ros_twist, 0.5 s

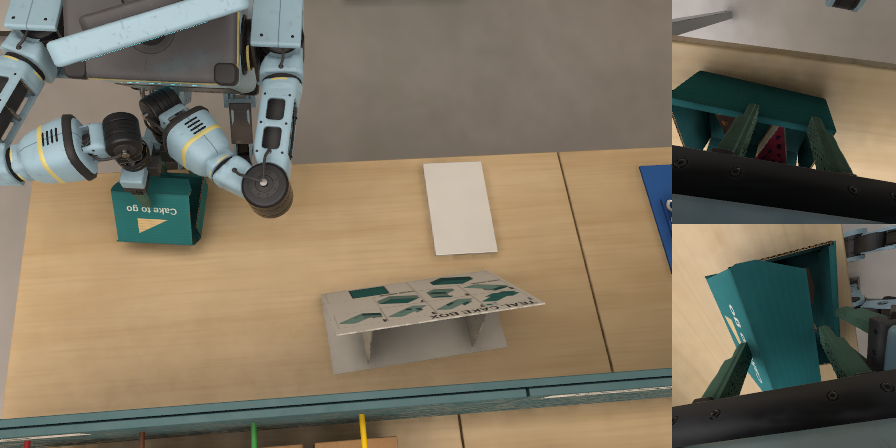R 346 -41 894, 4 0 -100, -100 1 -4, 76. L 261 -2 821, 22 0 -98, 2 100 0, 56. Base. Camera 904 338 2090, -37 4 -93, -2 100 5

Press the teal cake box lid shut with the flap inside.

right_twist: {linear: {x: -0.012, y: 0.000, z: -0.003}, angular: {x: -0.01, y: 0.15, z: 0.00}}
right_gripper: {position: 0.076}
left_twist: {linear: {x: 0.001, y: 0.001, z: 0.002}, angular: {x: 0.00, y: 0.00, z: 0.00}}
left_gripper: {position: 0.056}
cmd_vel: {linear: {x: 0.000, y: 0.000}, angular: {z: 0.000}}
